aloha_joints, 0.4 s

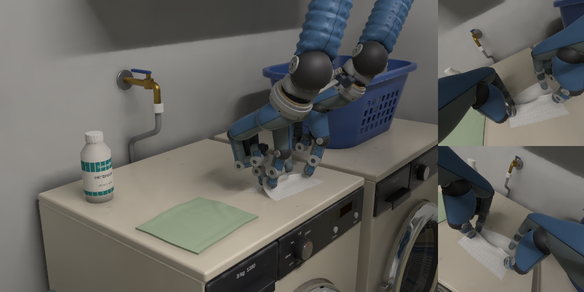R joints 114 -10 41 100 55 41 -47, 622 152 31, -2 14 -99, 100 9 -1, 13, tips 26 48 198, 28 103 200, 11 70 120, -18 65 106. L joints 125 -11 -17 122 -33 40 46, 619 297 41, 0 -14 -99, -100 -5 1, 0, tips 26 -62 197, 30 -88 199, 11 -71 107, -19 -67 95. Torso joints 331. Camera -44 1208 473, 63 -71 -30, -75 -66 -1
[2.188, -0.196, -0.289, 2.132, -0.578, 0.699, 0.799, 0.00, 0.026, -0.062, 0.197, 0.030, -0.088, 0.199, 0.011, -0.071, 0.107, -0.019, -0.067, 0.095, 1.990, -0.181, 0.712, 1.738, 0.963, 0.709, -0.826, 0.08, 0.026, 0.048, 0.198, 0.028, 0.103, 0.200, 0.011, 0.070, 0.120, -0.018, 0.065, 0.106, 0.331]

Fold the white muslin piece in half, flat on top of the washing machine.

[2.188, -0.196, -0.289, 2.132, -0.579, 0.699, 0.799, 0.00, 0.026, -0.065, 0.197, 0.031, -0.086, 0.199, 0.011, -0.071, 0.107, -0.019, -0.067, 0.095, 1.982, -0.182, 0.710, 1.737, 0.953, 0.708, -0.821, 0.08, 0.026, 0.048, 0.198, 0.029, 0.103, 0.201, 0.011, 0.070, 0.120, -0.018, 0.065, 0.107, 0.331]
